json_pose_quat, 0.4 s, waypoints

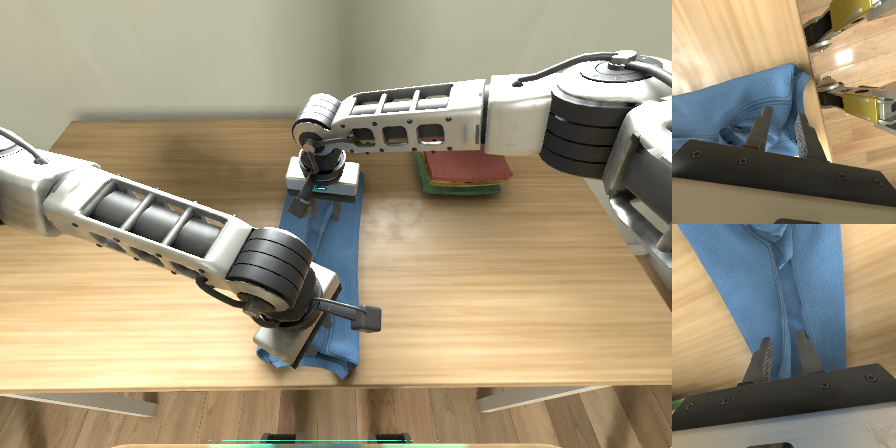R 470 20 861, 8 0 -100, 14 99 1, 31. L 243 28 866, 0 -14 -99, -87 49 -7, 32. Base. Head 0 54. Camera 113 0 1324, 58 0 -81, 0 -100 0
{"right": {"position": [0.470, 0.020, 0.861], "rotation": [0.040, 0.068, 0.997, 0.002], "gripper": 0.031}, "left": {"position": [0.243, 0.028, 0.866], "rotation": [0.036, 0.499, -0.864, 0.063], "gripper": 0.032}, "base": [0.000, 0.000, 0.000], "head": [-0.001, 0.950]}

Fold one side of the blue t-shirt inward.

{"right": {"position": [0.462, 0.024, 0.823], "rotation": [0.036, 0.069, 0.997, 0.001]}, "left": {"position": [0.238, 0.020, 0.823], "rotation": [0.035, 0.514, -0.855, 0.059]}}
